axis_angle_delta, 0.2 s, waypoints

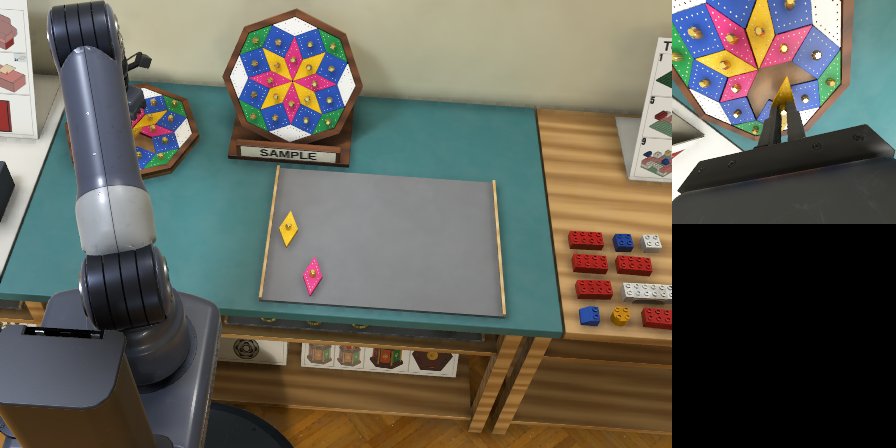R 599 162 72, 0 0 -100, -33 -94 0, 11. Base. Camera -560 -291 1296, 61 0 -79, 5 -100 4

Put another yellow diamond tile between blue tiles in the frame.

position: 2.0 2.6 -0.7; rotation: 0.08 -0.06 -0.99 4.0; gripper: 0.0
base: 0.0 0.0 0.0
